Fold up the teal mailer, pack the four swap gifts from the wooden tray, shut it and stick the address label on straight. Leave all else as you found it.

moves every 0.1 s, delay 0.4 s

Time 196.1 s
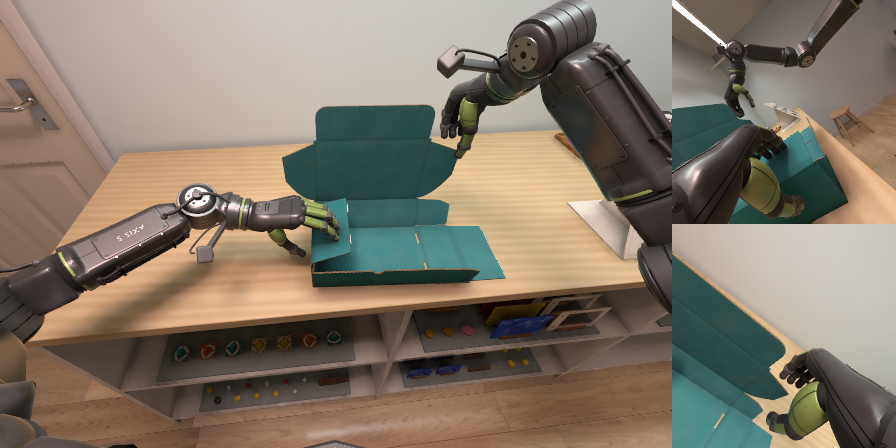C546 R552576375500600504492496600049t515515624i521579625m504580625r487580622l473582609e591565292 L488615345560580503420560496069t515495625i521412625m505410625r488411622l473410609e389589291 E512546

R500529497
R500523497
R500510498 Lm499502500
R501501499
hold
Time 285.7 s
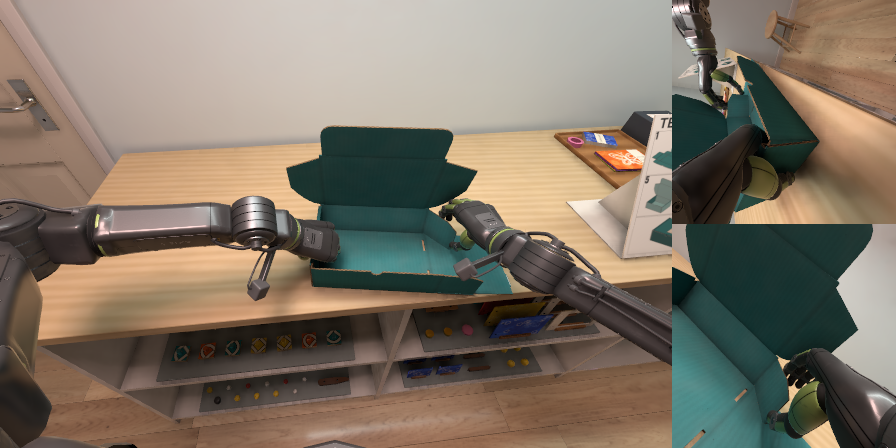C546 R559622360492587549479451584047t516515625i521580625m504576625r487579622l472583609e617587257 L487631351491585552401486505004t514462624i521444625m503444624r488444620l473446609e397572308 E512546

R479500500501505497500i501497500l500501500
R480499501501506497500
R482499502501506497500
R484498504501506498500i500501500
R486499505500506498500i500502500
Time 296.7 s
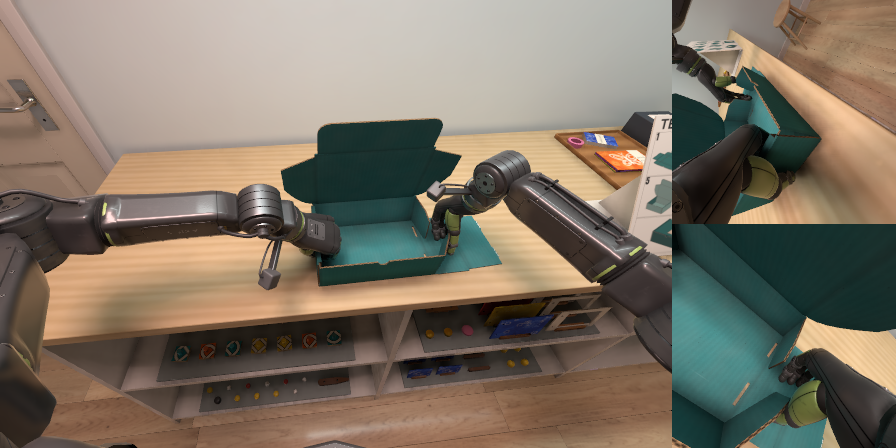C546 R559631360504596472484528594035t515524627i521571624m504577624r487582621l473584609e598582283 L487630351485590540401487494003t516462624i524443626m504444624r488446620l473446609e400570309 E512546

R500497499503501500500m500505501 L500500498501500500500
R499491499509501501500t500489502i500508501m500504501 L500501498505502498500
R498487499513500502500t500491501i500506501m500503501r500501500l500501500e516500487 L500502497506502498500e494511493
R496485499515500503500t500493501i500505501m500503501 L500503497505501499500
R496486498515501503500t500493500m500503500r500502500l500502500 L500503498503501500500i496519491m501505498r500505497e499511496
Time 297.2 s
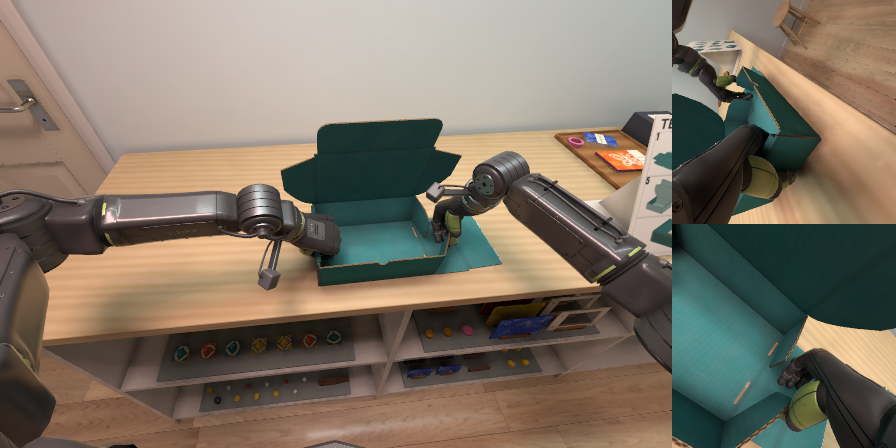C546 R559631359505596471484529594023t515532622i521567624m504571624r487577621l473579609e598582283 L487630351485590540401487494004t516462624i524443626m504444624r488446621l473446609e400570309 E512546

R497487498515501502500t500495500i500502500m500502500 L500504499502501501500
R497488499515501502500t501496500i500502500m500502500r500502500l500502500 L500504499502500501500
R496488499515501503500t501497500 Lt500472487i500518493
R496489498514501502500t501498500i500502500m500502500r500502500l500502500 L499502500
R495489498514502502500
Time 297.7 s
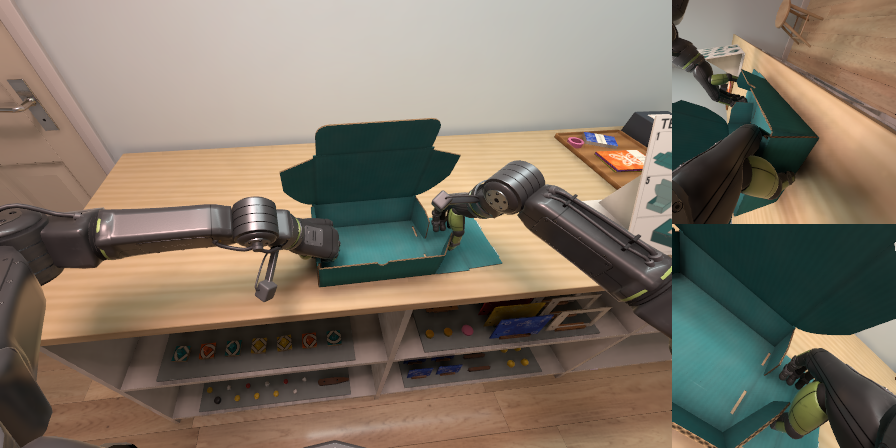C546 R558626360501600491484509598045t515517624i521577626m504577625r487577621l473580609e605583276 L487631351489587548401490495004t515462624i523443625m504444625r488446621l473446609e397575307 E512546

R494490498514502502500t502499501i500502500m500502500r500502500l500502500
R494493498514501502500
R493495498512501502500 Lt502471487r501504498
R489495499509501502500t502501500
R485496500507500501500t502502500
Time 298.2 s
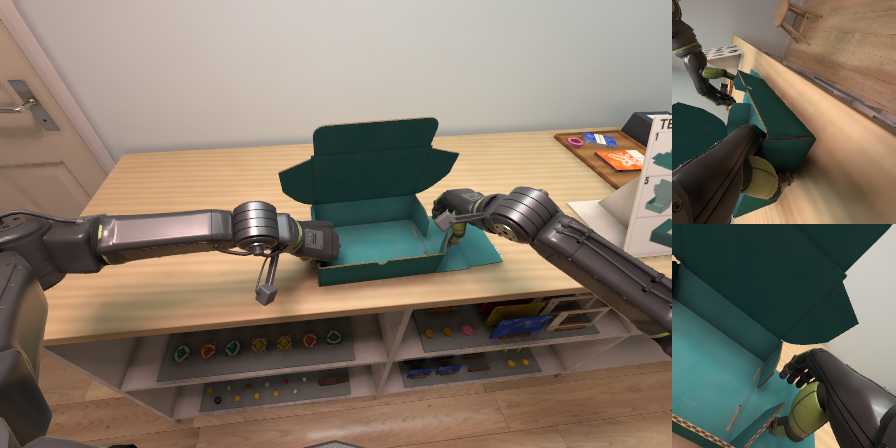C546 R556620361498597522487478597054t514511624i521580626m504580625r487580621l473583609e610587269 L487632351489586549401490495004t513462624i518443625m505444625r488447620l473446609e397576307 E512546

R484498500506500500500
R484499499t502503500
R484499497499500500500t502503499
R486500496496500500500
R486500496496500500500t502501499e494498511 Lt503471487m499505498r500503498
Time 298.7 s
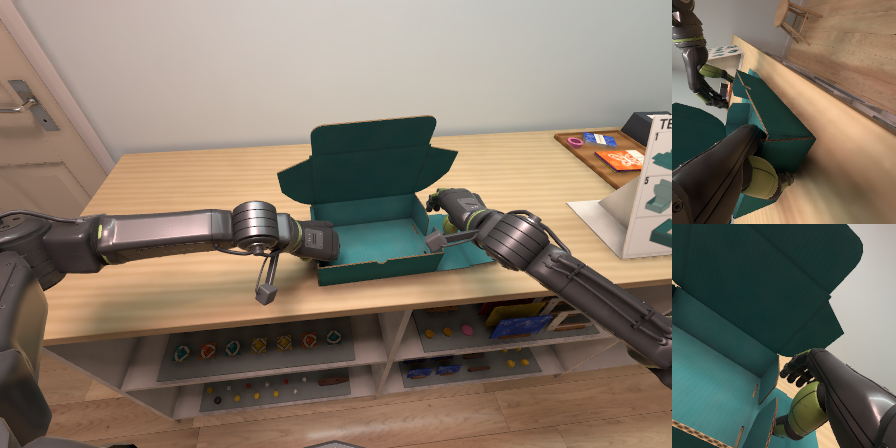C546 R551617361495591542489458590056t514510625i521581626m504581625r487581621l473584609e609594265 L487632351489586549401490495004t513462624i518443625m505444625r488447620l473446609e397576307 E512546

R487501495495500499500
R488502494494500499500t502499500
R489502494493500499500
R491502492493501499500t501498501
R493501493495501499500t500498501
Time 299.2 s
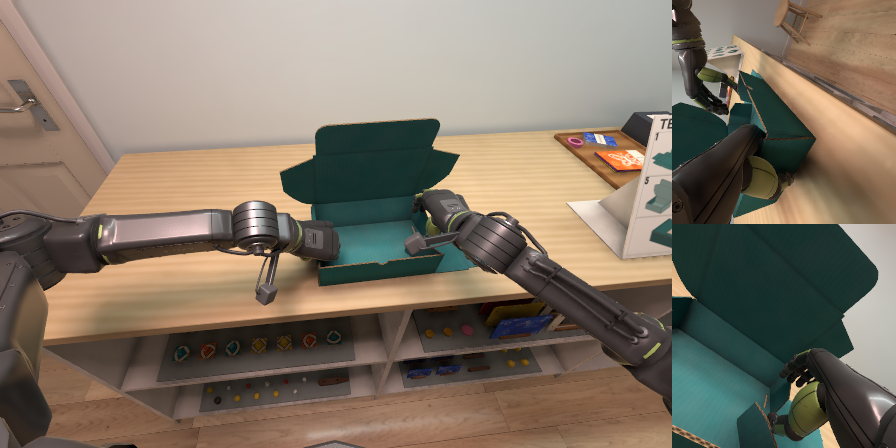C546 R543617360495591541489459590052t515514624i521581626m504581625r487581621l473584609e605595269 L487632351489586549401490495004t513462624i518443625m505444625r488446620l473446609e397576307 E512546

R497499496t500498501 Lt504471487i502518492
R500499498499500500500
hold
Rt499498500
R501495501499500499500i500501500m500501500r500501500l500501500
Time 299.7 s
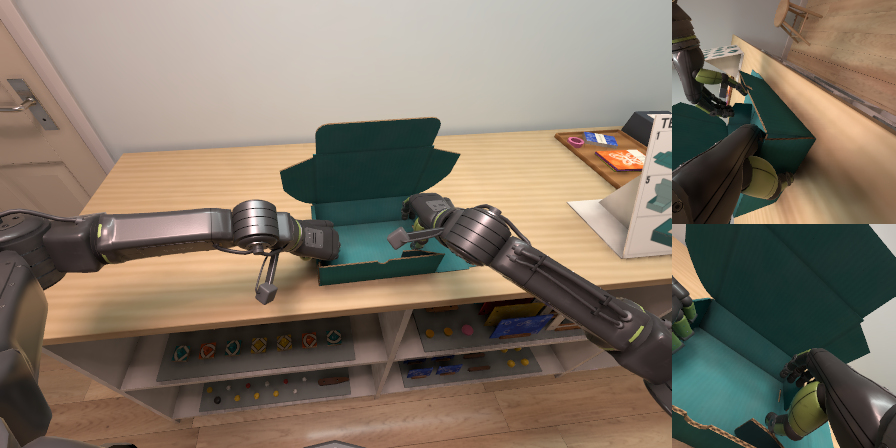C546 R537618357497595530489470595053t516513624i521581626m504581625r487581621l473584609e602594273 L487631351489586549401490495004t512462624i518443625m504444625r488446620l473446609e397576307 E512546

R502486503496501498500t499497499
R503481505493502497500t499496499i500502500m500502500r500502500l500502500
R505483506493502496500l500501500 Lt505471486r500503499
R506489505493502495500t499496500i500503500m500503500r500503500l500502500
R507495505493501495500t500499500
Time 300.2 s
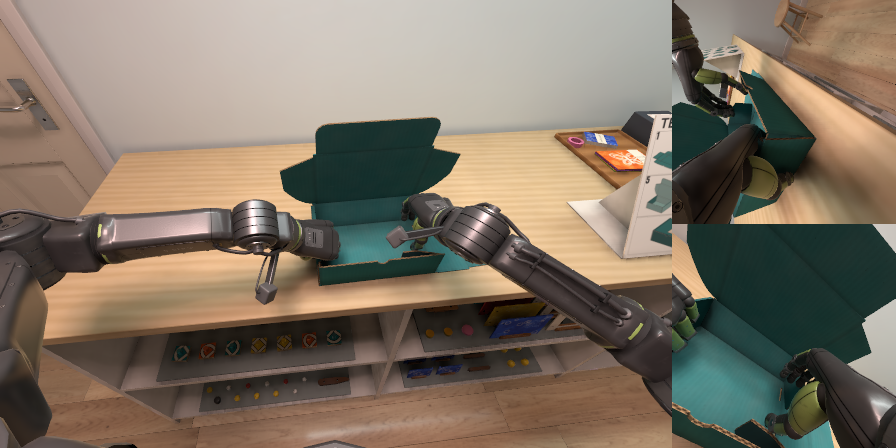C546 R537617357498596528489472595054t516512625i521581626m504581625r487582621l473584609e602593274 L487631351489586549401490495004t513462624i519443625m504444625r488446620l473446609e397576307 E512546

R510498505494501496500t500499500i500503499m500503500r500503500
R513500506494501496500l500502500
R516500507494501496500t500498500i500503500m500503500r500503500l500503499
R518501507494501495500
R515501505495501496500
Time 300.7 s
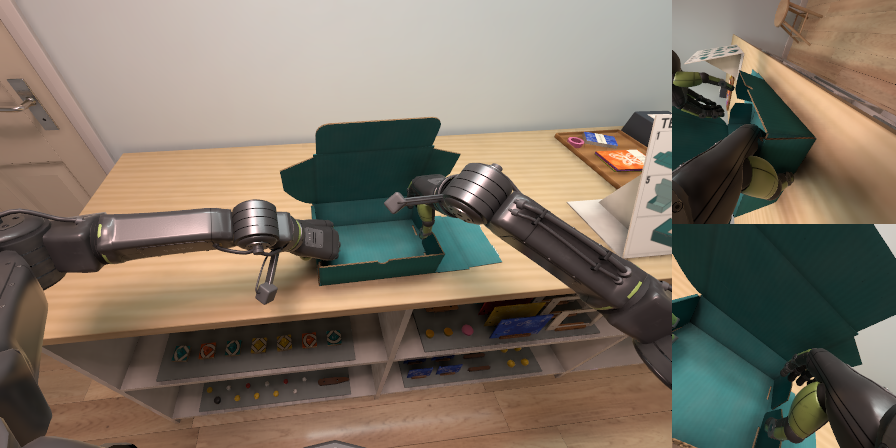C546 R540611359506599515490485598062t515507624i521585626m504585625r487585621l472587609e598586281 L487631351489586549401490495004t513462624i519443625m504444625r487446620l473446609e398576307 E512546

R507500502
R502499500
hold
hold
L499500499t505475489i501516493m501504498e500504498
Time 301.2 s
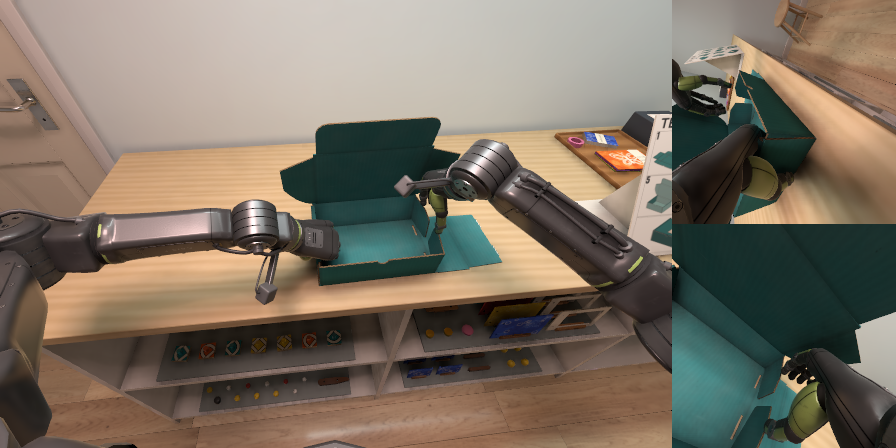C546 R549611362513599504492497600067t515506624i521588626m504588625r487588621l473587610e598582284 L487631351489586549401490495004t513462624i519443625m504444625r487446620l473446609e397576307 E512546

L499498499500501500500t504481493i502513495m501503499r501502499
L500496500t503485495i502511496m500502499e500505498
L500495499t502487496i501509497m500501499r500501500l499500500
L500495499t501489496i499507497m500500499
L500497499t500490497i499506498
Lt500491497i499505498
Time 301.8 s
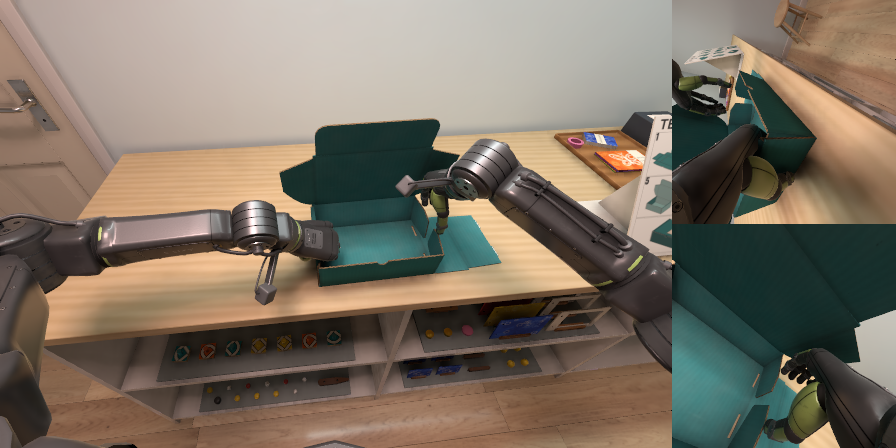C546 R549612363514599504492498600067t515506624i521588626m504588625r487588621l473587610e598582283 L487632351489586549401490495004t514462624i519443625m504444625r487446620l473446609e397577306 E512546

hold
Rt500498500i500502500m500502500r500502500l499505498 Lt500492498m500500501
R502503500 Lt500493498
R503507501500501500500t500499500i500500499m500501500r500501500l499504499 Li500505499
R503508500i500499500m500499500 Lm500501499
R502506500t500503500i500497500m500497500r500497500l499501500
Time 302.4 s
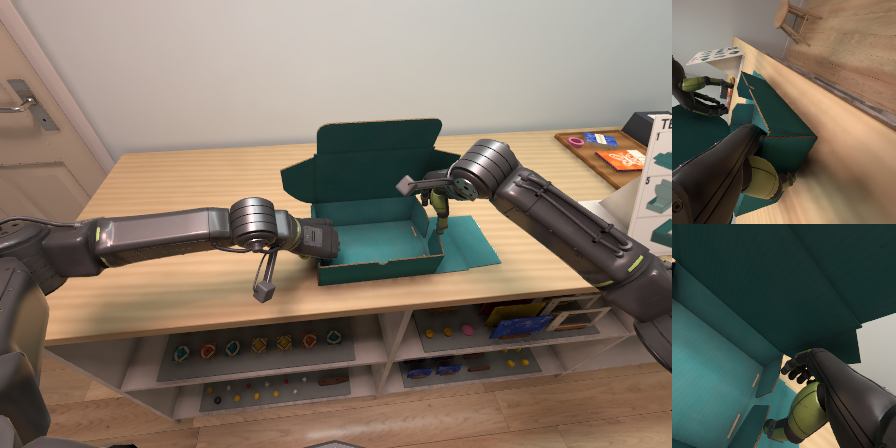C546 R549612362514599504492498600068t515506624i521588626m504588625r487588621l473587610e598582283 L487630351489586549401490496006t515463624i521442625m504443625r488446620l472446609e397578305 E512546

R501505499t501507501m500498500l500499500
R501506499t502514500i500495500m500498500r500496500l500496500
R501507499t503526499i500489500m500495500
Rt504536494i499482499m500491499r500496500l500497500
R501506498500501500500t503530493i500481498m500489498
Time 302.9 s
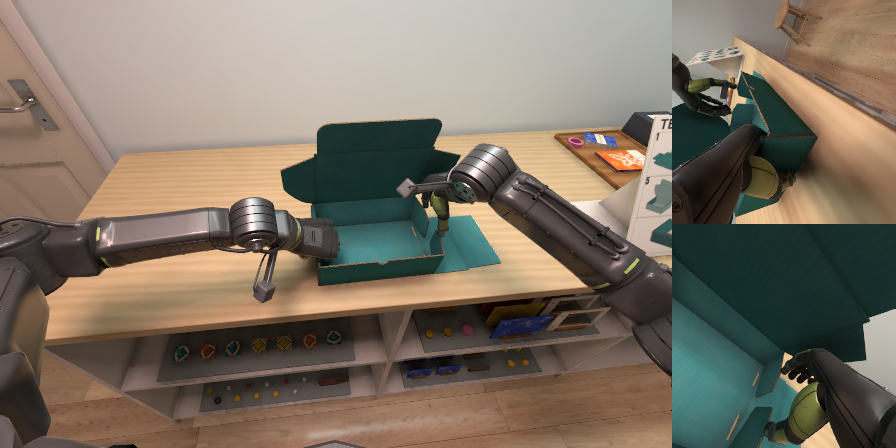C546 R550614364514599503493498600069t513503624i521588625m504588625r487588621l472590609e598583283 L487630351489586550401490496006t515463625i521442626m504443625r487446621l472446609e397578306 E512546

R501505498t499484501i500502500m500499500
R501504497m500503501
Ri501513501
Ri501513501
Ri501512501m500501500
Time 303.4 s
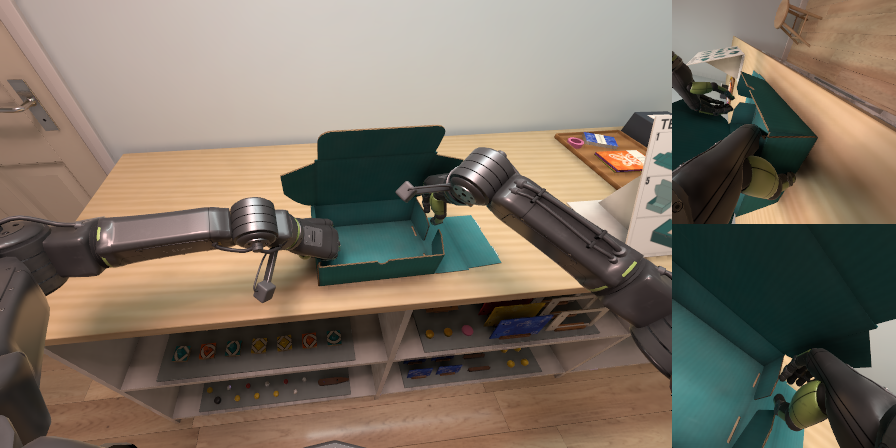C546 R550615364513599504493496600020t517540619i521572624m504577624r487583621l473585609e598584283 L487630351489586549401490496006t515463625i521442626m504443625r488446621l472446609e397578305 E512546

Ri501511501
hold
Ri502509500 Lm500500501
hold
Ri502506500 Lm500501499
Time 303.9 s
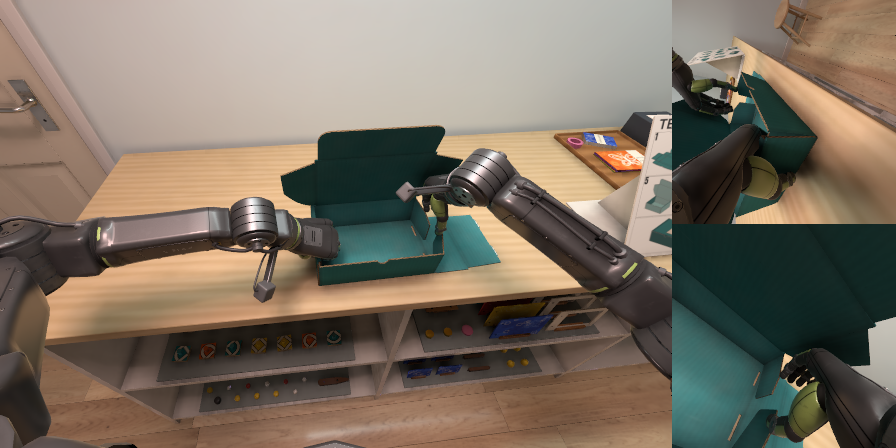C546 R550615364513599505493496600054t515512624i520581625m504582625r487583621l473585609e598584283 L487630351489586550401490496006t515463625i521442626m504443625r487446621l472446609e397578306 E512546

Ri501504500
hold
Ri501501501
Ri501500501
hold
Ri501499500
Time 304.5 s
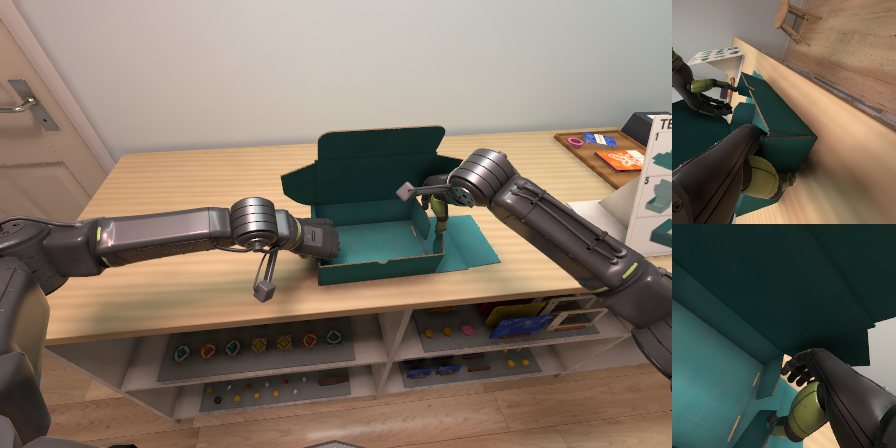C546 R550615364513599505494496600058t515512624i521586625m504582625r487583621l473585609e598584283 L487630351489586549401490496006t515463625i521442626m504443625r487446621l472446609e397578306 E512546

Ri500498500 Li499505498m500500501
hold
Ri500497500 L500498500497500499500
L500498500491499496500m500501499
Ri500496500 L499498501487499494500
Ri500495500 L499498501486499493500
L499497501486499493500
Ri500494500 L499498501487499494500
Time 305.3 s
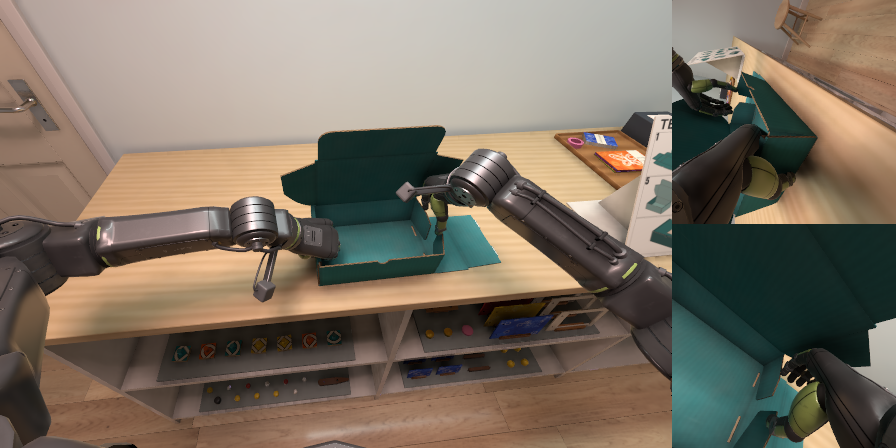C546 R550615364513599505493496600057t515512624i521586626m504582625r487583621l473585609e598584283 L487630351490587548401490496006t515463625i521442626m504442626r487446621l472446609e397578306 E512546

L499498501487498494500
Ri500493500 L500498501486498493500
L500498502486498493500
Ri500493499 L499499502486498493500
L499499501489499495500i500503499
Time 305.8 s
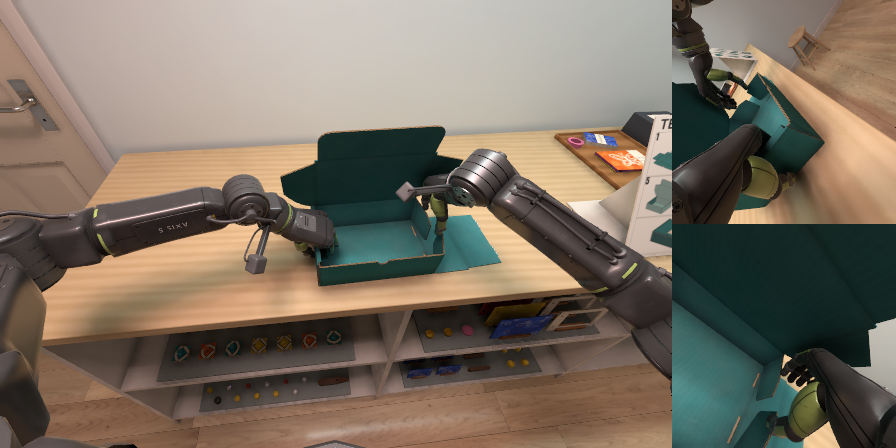C546 R550615364513599505493496600057t515512624i521585625m504582625r487583621l473585609e598584283 L487630351500597524400501496006t515463625i521442626m504443625r487445621l472446609e397576306 E512546

Ri501494500
L500498499499499499500
hold
Ri500497500
Lr501502499
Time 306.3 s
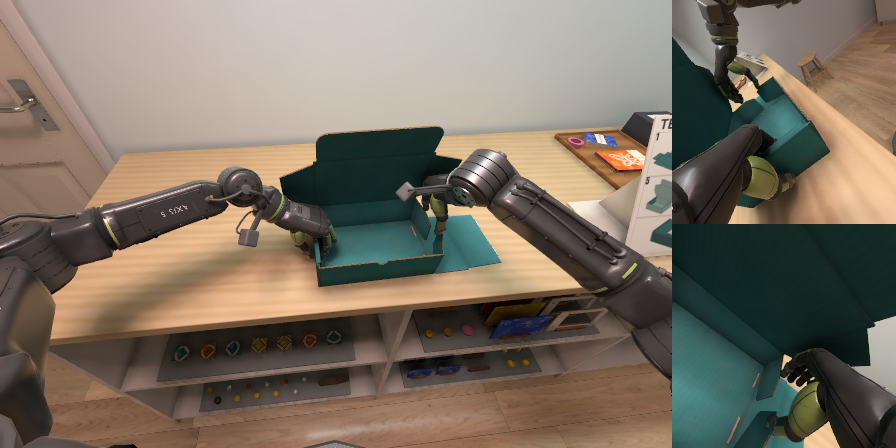C546 R550615364513599505493496600055t515512624i521581625m504582625r487583621l473585609e598584282 L487630351511599500401511492006t515464625i521443625m504443625r487445621l472445610e398579306 E512546

hold
Ri500498500 Lt501488496i500504498m500502499
Ri500499501 Lt503478491i500510496m500504498r500503499
Lt504468485i499515494m500507497r500504498
Lt504468485i499515494
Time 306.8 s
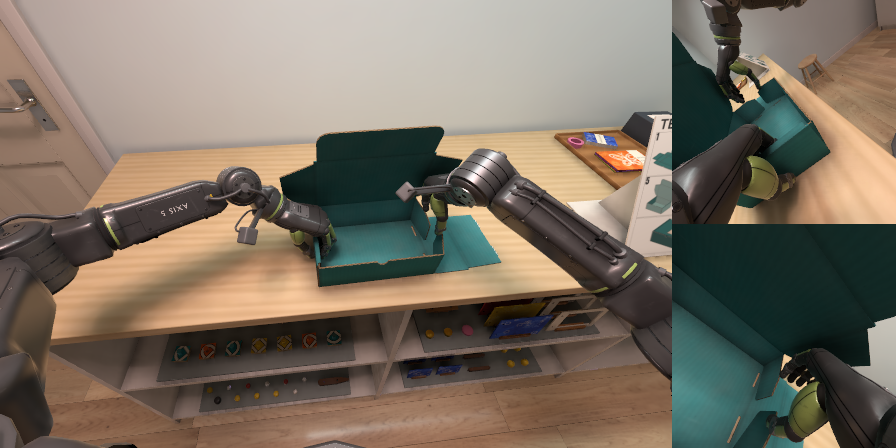C546 R550615364513599505493496600055t515511624i521580625m504582625r487583621l473585609e598584282 L487630351512599500401512491006t515464625i521443625m504443625r488445621l472445610e398579306 E512546

Ri500499500 Lr501505498l500503499
Ri501500500
Ri500501500
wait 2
R501502498t500502501i500499500m500499500r500499500l500499500
R500496498500500500500t501504500i500498500r500497500l500497500
R500489497502500500500t501512499i500494499m500497499r500495500l500495500
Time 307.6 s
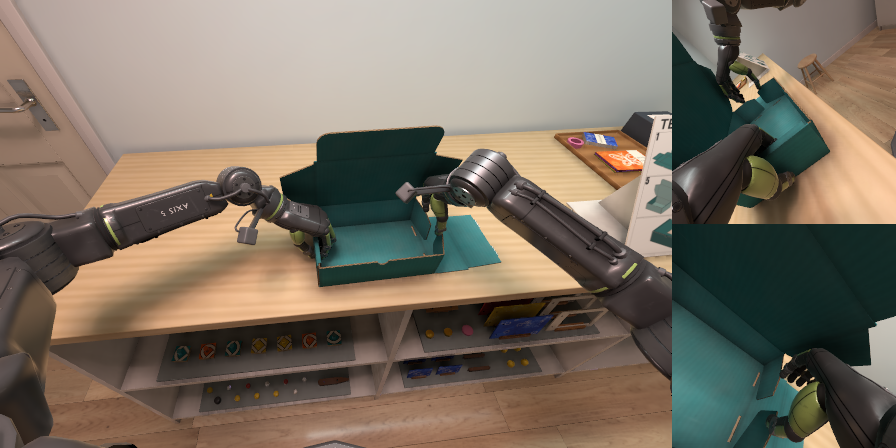C546 R550616364513599505493496600055t515511624i521580626m504582625r487583621l473585609e598584283 L487630351512599500401512491004t515463624i521444625m504444624r488445620l472445610e398579306 E512546

R498484496504500500500t502524496i500487498m500493499e505493500
R496486494505499500500t502532492i500482497m500490498r500494500l500494500 Li499517493l499501500
R491490491505499501500t499496501i500499501m500497501l500496500
R486493489506499502500t499491503i500503501r500493500l500493500
R478495486507499502500t499496503i500500501m500499501
R471495483507499502500t500499501i500497500m500495500r500496500l500495500
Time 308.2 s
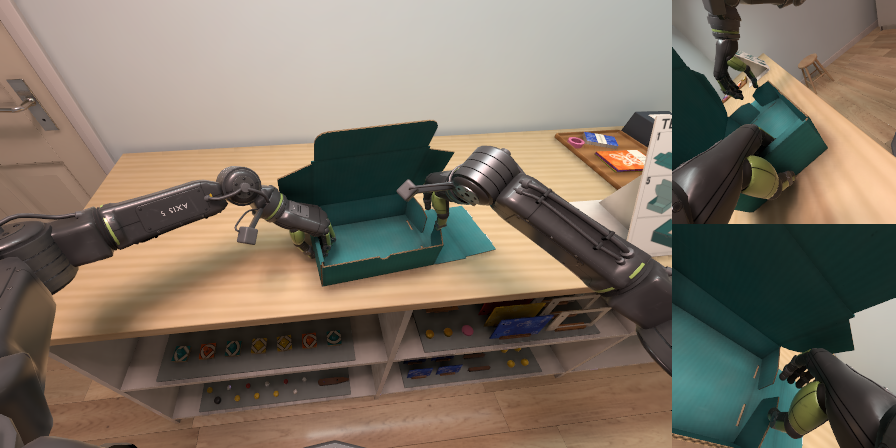C546 R550612363513599508493493600038t516524623i521574625m504579624r487579621l473580609e599582282 L487630351512599499401512491004t516462624i521443625m504444624r488446620l473447609e398579306 E512546

R465496479507499502500r500496500l500495500
R462498475507499503500t500501501i500497501m500490500r500496500l500495500
R462498475507499503500t500502500m500495500r500496500l500495500 Ll501500500
R463499475507499502500t500503500i500496500m500495500r500496500l500495500
R461500471507499502500t500503500i500494500m500495500r500496500l500495500e478511507 L501499499
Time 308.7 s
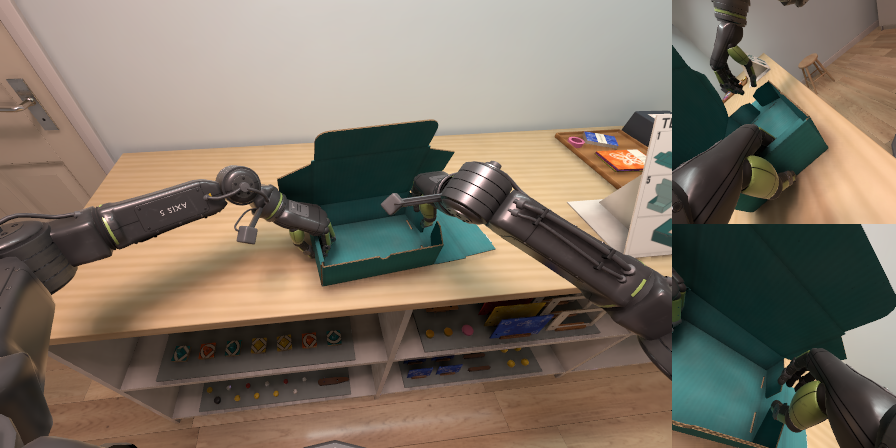C546 R540608357510597520492481598024t515530623i521567625m504573625r487571621l473572609e598585281 L487629351512599499401512491004t516462624i523443625m504444624r488446620l472447609e398579306 E512546

R460500468506498502500i500494500r500496500l500495500
R458501466506498501500t500503500i500494500m500495500r500496500l500495500
R458504465506498501500t499503500i500494500m500495500r500496500l500495500 Li496518492m501505498r500504498l501501499
R464505470506498501500t499504500i500494500m500495500r500496500l500495500e471511506
R473506477505499501500t500504500i500494500m500495500r500496500l500495500
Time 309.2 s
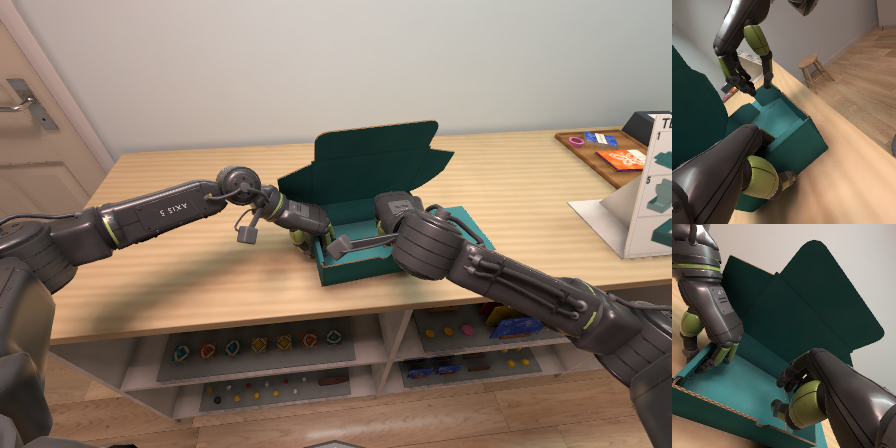C546 R521607346506595532491469595018t515531624i521563626m504564625r487565621l472565609e589592284 L487630351512599499401512491003t517462624i523443625m504444624r488446620l473446609e398579306 E512546

R483510486503499501500t500504500i500495499m500495500r500496500l500495500 Li502517493l499500500
R490515493t500504500m500495500r500496500
R495520496t500504500r500495500
R497522497t500505500r500495500 Lt501471486i499519492
R499515498t501506498i500496499m500498499
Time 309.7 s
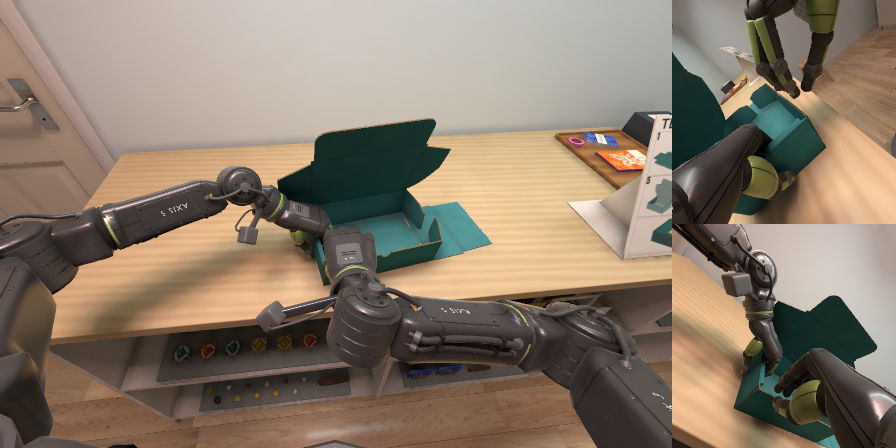C546 R498610328502590544489457589003t515536624i521553626m504555625r487558621l472556609e574599287 L487630351512599499401512491003t515462624i517443625m504444624r488447620l473447608e399579306 E512546

Rt502515494i499491497m500496498
Rt503525488i499485493m501493496
Rt504530485i498482492m501492496
R502499499i498482491
R509499501500499500500t504526486i496484492e510495500
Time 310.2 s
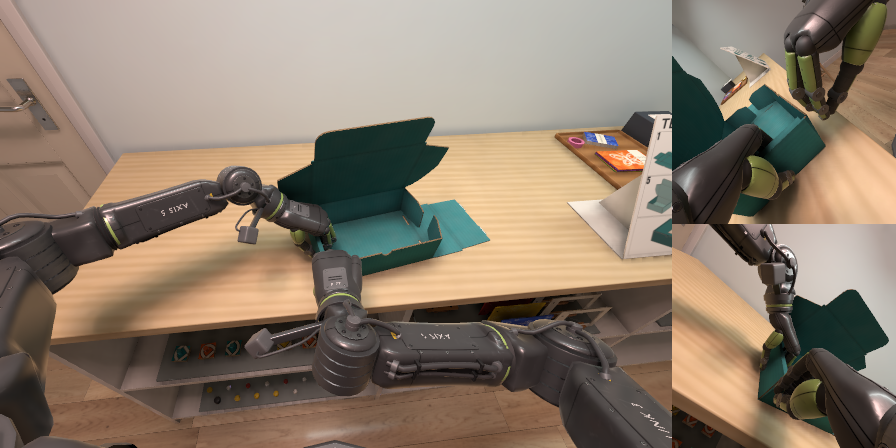C546 R494619326501590544489456589000t515540625i521552626m504551625r487552621l472553609e572604284 L487630351512599499401512491003t516461624i518442625m504444624r488447620l472447609e399579306 E512546

R515499503500498500500i496483492
R511499503t505524487
R504499502i499481491
R500498503
R498498504
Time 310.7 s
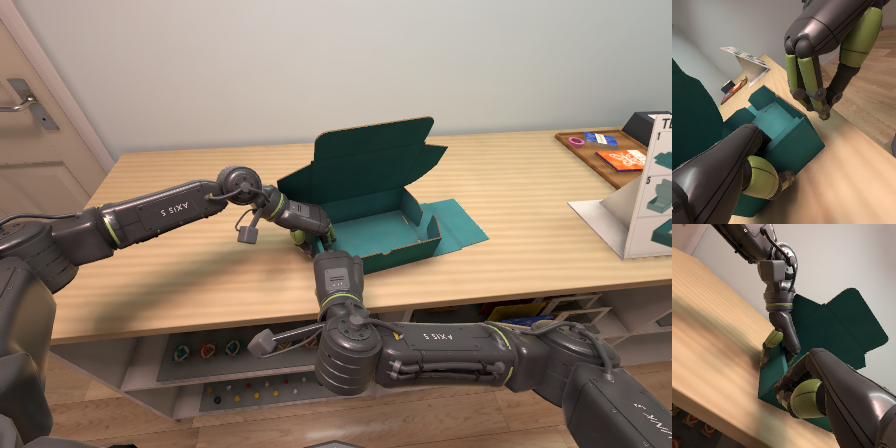C546 R495620326501590544489456589000t514547622i522551626m504549625r487551621l472553609e574603284 L487630351512599499401512491003t515461624i517442625m504444624r488447620l472447609e399579306 E512546

R498498504
R499498504 Lt501471487i503519492
R500499503
Rt505521489i499484492m501494496
Rt505520490i499484493m501495497
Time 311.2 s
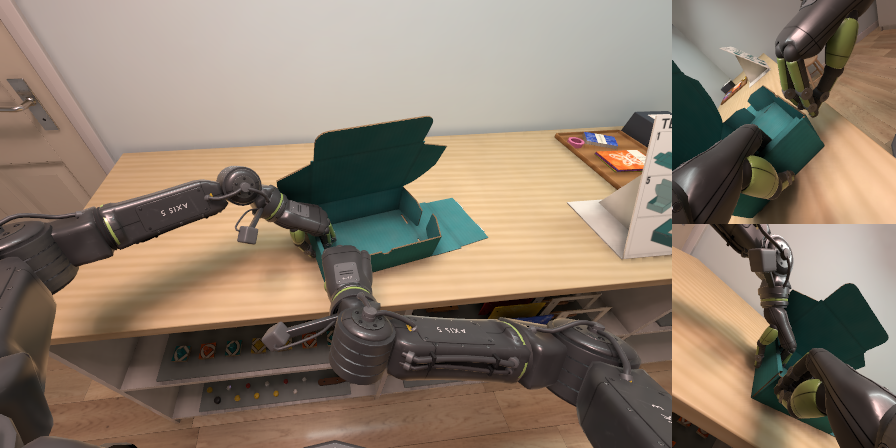C546 R498620329501590544487456589000t513548622i521551626m504549625r487551621l472553609e576602284 L487630351512599499401512491003t515461624i517442625m504444624r488447619l472447609e398579306 E512546

Rt505522488i499483492m500494496
Rt505524486i499481491 Lt501474488i502517493m500505498r500502499
Rt505523488i499481492 Lt499480491i503515494m500503498r500501499
Rt506524487i499481491 Lt499484494i503513495m500502499r500501500
Rm502494497 Lt498487495i501512496
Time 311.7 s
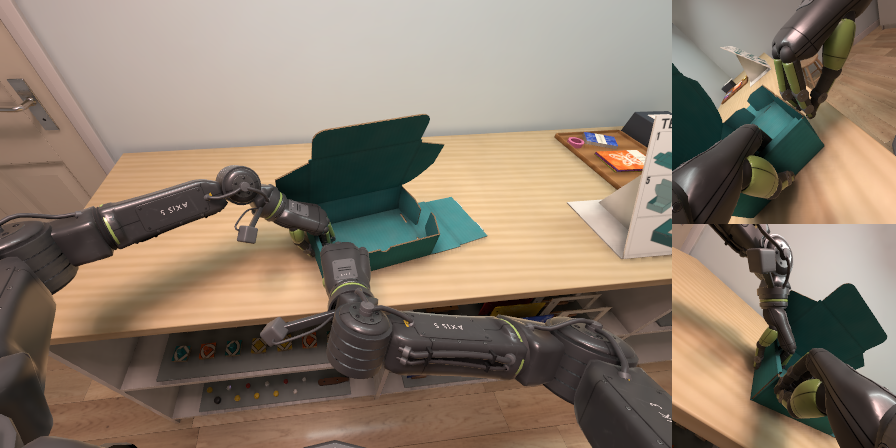C546 R497619330501590544487456589000t514548622i521552626m505548624r487551621l472553609e576602284 L487630352512599500401512490003t515462624i518442625m504444624r488447619l472447609e398579306 E512546

Rt504517492i498486494m502496498 Lt497489496i500510497m500501500r501500500
Rt505519491i497487494m502495498 Lt497490496i500509497
Rt504519490m501495497 Li500508497m500500501
Rt503517491i495489494 Lt498490496i500507497r499497502
Ri494491496 Lt499490497i500506498m500499500
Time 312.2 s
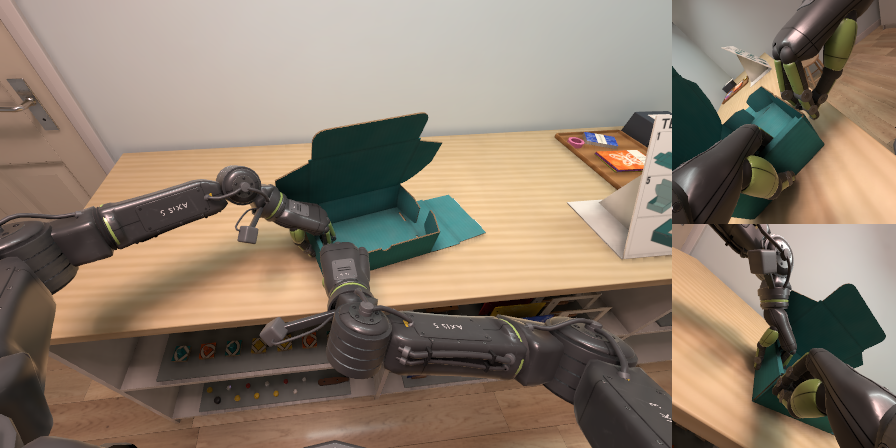C546 R497619330501590544487456589000t514549622i523549625m503548624r487551621l472553609e576602284 L487630352512599500401512490005t515462624i521442626m504444624r488447620l472447609e398579306 E512546

Rt504521488i495488494m501494497 Lm500501499
R500499499t504520489i497486493m501494497 Lt499491498
R496499497t504513493i499490495m500497498r500502500l500501500 Lr500501500
R492499496t503499500i500501499m500503500r500504500l500504500 Lt500491497
R493500497t501488503i500508501m500507501r500505500l500505500
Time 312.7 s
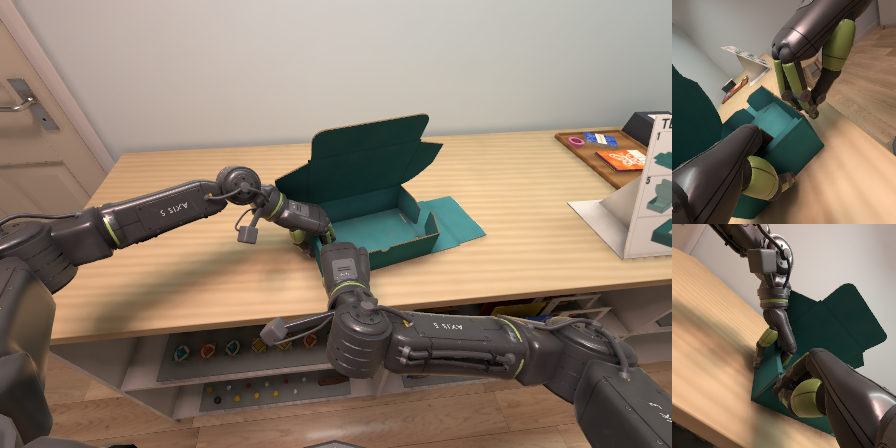C546 R497619330501590544487456589000t514551621i522549625m504548624r487551621l472553609e576602284 L487630351512599500401512490006t514463624i521441626m504443625r488444621l472447609e398579306 E512546

Rt501486504m500508502
R498500500i499505501m500509502 Lt502491497i499505498r500501500
R498499502m500509503l500501500 Ll500499500
R498499504m500511504
R499500505m500511504
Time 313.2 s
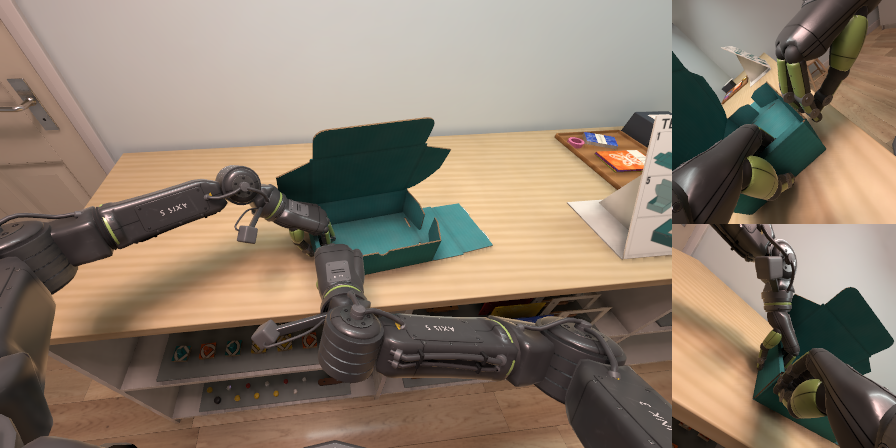C546 R495619329501590544487456589000t514551620i522551625m504549623r487554621l472556609e573603285 L487630351512599500401512490006t513464625i522443626m504444625r488445621l472447609e398579306 E512546

Rm501512505
R500499501m501513505 Lt504491498
Rm501513505
Rm501514505
Rm501515505 Lt504488496i500505498r500501500
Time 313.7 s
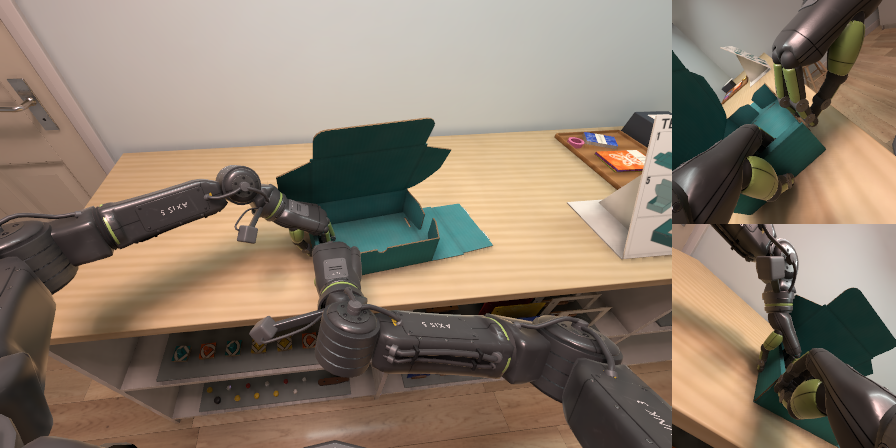C546 R494619331501590544487456589000t514551620i522554625m504551623r487556621l472558609e573603285 L487630352512599500401512490006t513464624i521443625m504444625r488446622l472446609e398579306 E512546

Rm501516505 Lt505482494i500508497m500502499r500502499
Lt505481494i500509497
Rm500517506
Lt505482494
Rm500518506
hold
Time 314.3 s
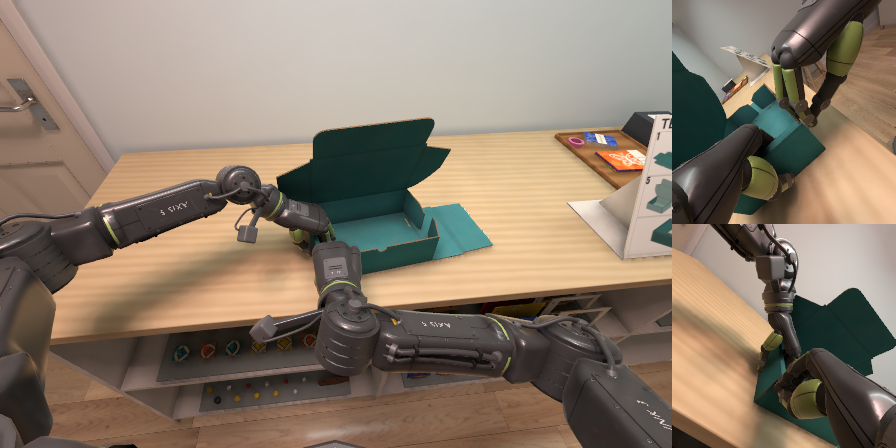C546 R494619331501590544488456589000t514551620i522554625m505553624r487556621l472558609e573602285 L487629352512599500401512490005t513463624i521443625m504444625r487446621l472446609e398579306 E512546

R500499501t501497503i500495500m500503503r500495500l500495500 L503500495499501500500
R501493499499498500500m500496500 L503501495
R503485498498497500500t500504500m500493499e505490506 Lt506482494
R503479500497497499500t501508497i499495498m500496498
R501478504497497499500t503519492i498489496m500494497l500499500
R499485507498497500500t504529486i498484493m500493496 Lt504484494i499511496m500503499
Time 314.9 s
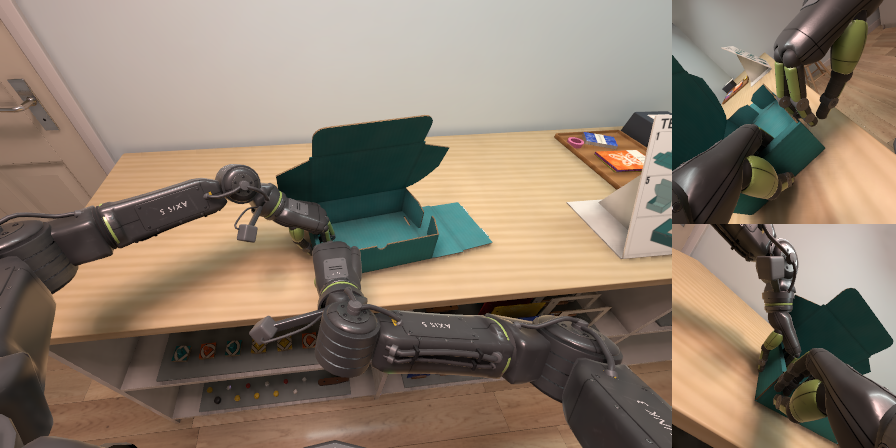C546 R494619331501589545488456589003t515539624i521556626m504558626r487556621l472558609e572603285 L487629352512599500401512490005t513463625i521442625m504444625r487446621l472446609e398579306 E512546

R498494510498498500500t505531484i498481491m500492495
R497499514498499500500t505528485m501492496
R497500514498499500500t505524488i498483493m501493497
R499500508t505524488i497484493
R500499502500500500500t504521489i497486493m501493496
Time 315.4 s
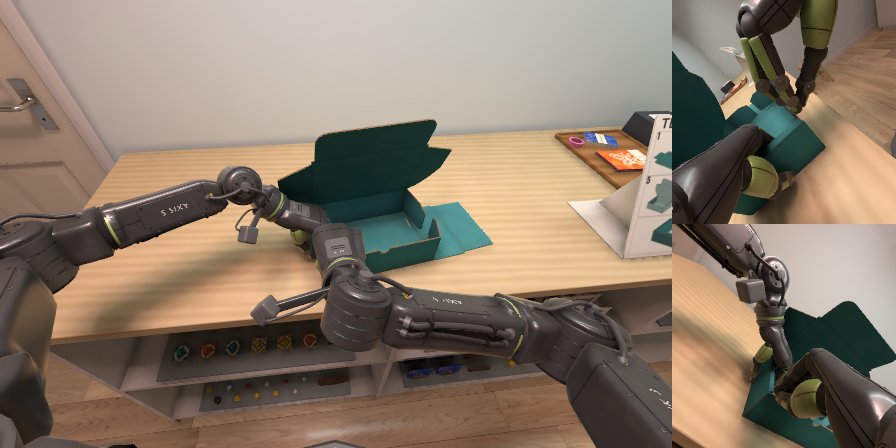C546 R494611332499591541483459590000t514545624i521552626m504551625r487551621l472553609e573597289 L487630351512599499401512491005t515462625i522442626m504443625r487446621l472446609e399579306 E512546

Rt502502500i497498499m501497499
Rt502502500
Rt504519490i495492496m501491496
Rt504513494i497491496m501493497
Rt504511494i498492496
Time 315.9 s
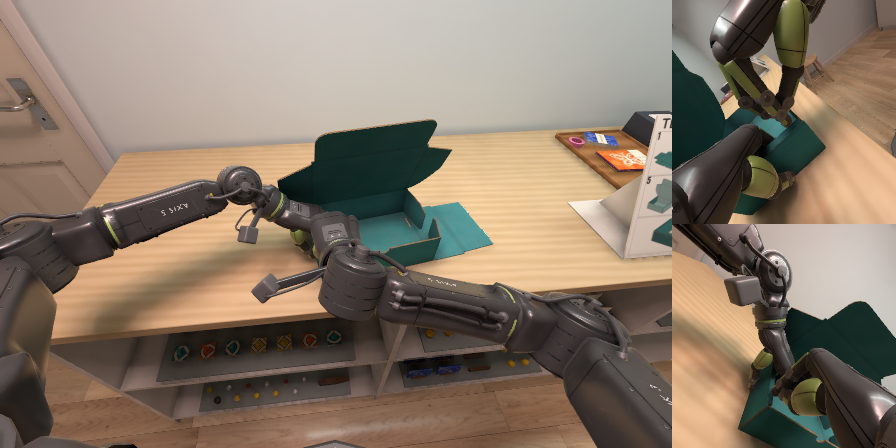C546 R493611338499593538481463591000t514551621i524546624m503552625r487551621l472553609e572596290 L487630351512599499401512491005t516462624i522442626m504444625r487446621l472446609e399579306 E512546

hold
Rt504513494i498492496m501492496
Rt505519490i498489495m501491495 Li498512495r500501500
Rt505520489i498488494m501490495
Rt506520490m501490495
hold
Rt504518490i496492496
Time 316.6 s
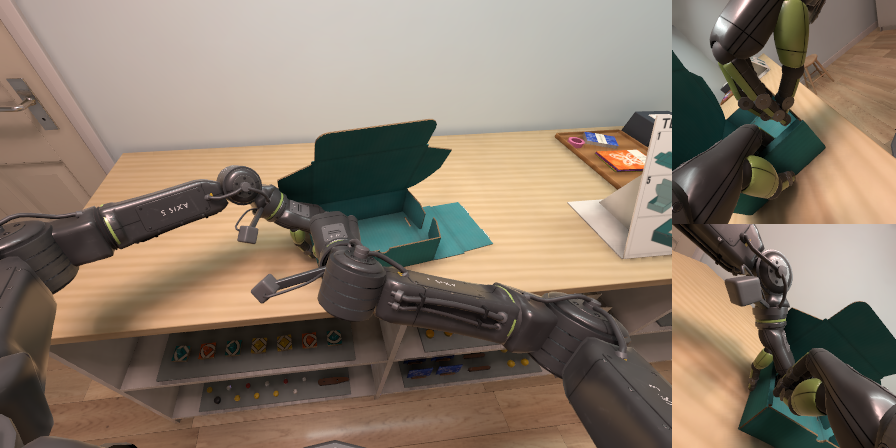C546 R493611338499593538481463591000t513551621i521547624m504553626r487551621l472553609e572596290 L487630351512599499401512491005t516462624i522442626m504444625r487446621l472446609e399579306 E512546

Rt503516491i495494497
Ri496493497
Ri498490495
Rt505518491
Rt505517491
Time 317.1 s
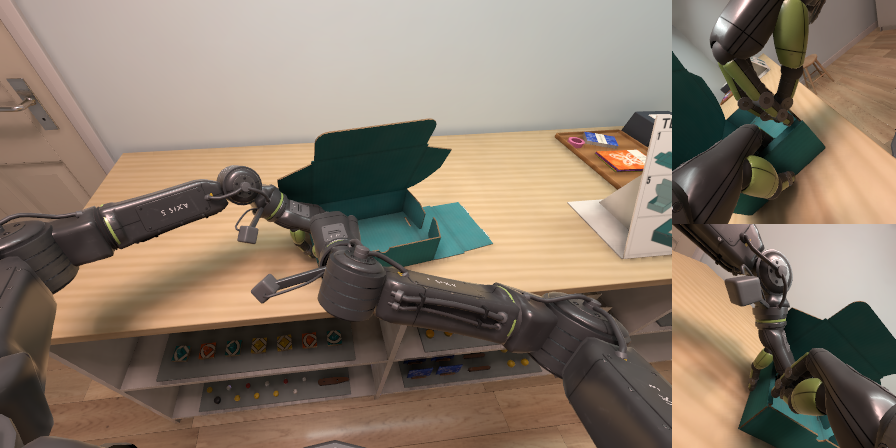C546 R493611338499593538481463591000t515553621i524545623m504553626r487551621l472553609e572596290 L487630351512599499401512491004t515462624i520442625m504444625r487446622l472446609e399579306 E512546

Rt506518490i499490495
hold
hold
hold
Rt506519490
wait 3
Rt506518490
hold
hold
Rt506519490
Ri499489495
hold
Rt506518490i499490495
Rt505515493i499491496m501490496 Lt503484494m501503498r501502499
Rt505515492
Ri498492496
Rt502508496i496496498m501493496
Lr500501500
Rt504511495i498493497m501492496
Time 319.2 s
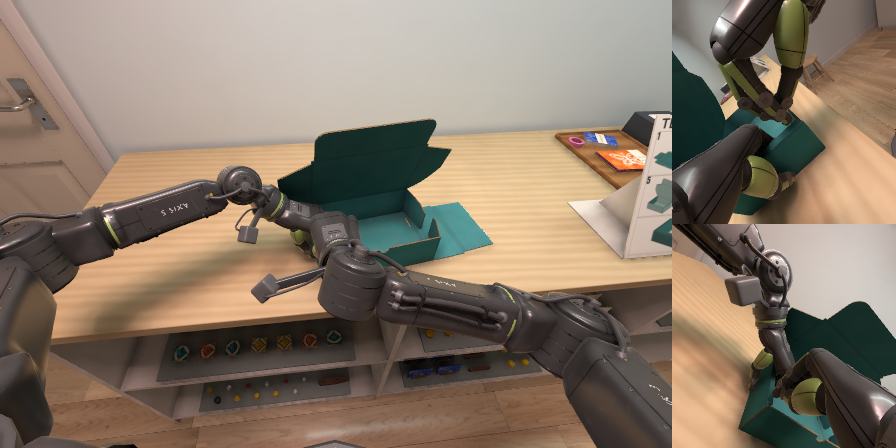C546 R493611338499593538481463591000t514553621i523546624m504553626r487551621l472553609e572596290 L487630351512599499401512491004t515462624i520442625m504444625r488446621l472446609e399579306 E512546

Rt505516491i498490495m501490495
Rt505516492
Rt505515493i499491496m502491496
Rt508519490i501490495m503489495
Rt508518491
Rt506516492i499491496m501489495
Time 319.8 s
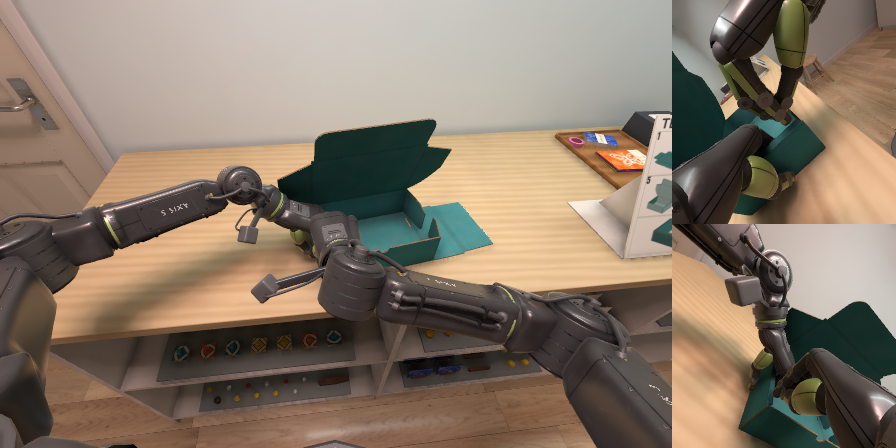C546 R493611338499593538481463591000t513553621i521546624m503553626r487551621l472553609e572596290 L487630351512599499401512491005t515462624i520442625m505444624r488446622l472446609e399579306 E512546

Rt503516491i496494497
Rt503515492i496494497
Rt504513493
hold
Rt505514493
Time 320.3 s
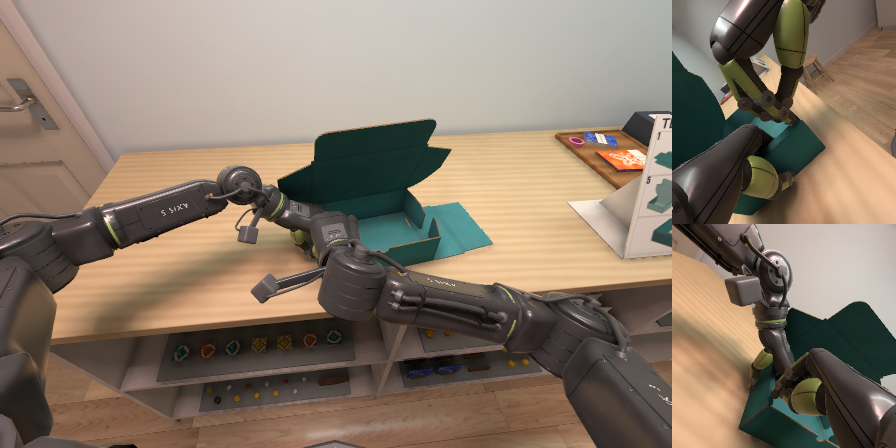C546 R493611338499593538481463591000t515554621i524544623m504553626r487551621l472553609e572596290 L487630351512599499401512491005t515462624i520442625m505444624r488446622l472446609e399579306 E512546

Rt505515492i499492496
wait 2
Rt504516492i497492496
Rt504516491i497492496
hold
Rt508519490i501489495m503486494
hold
Ri501490495
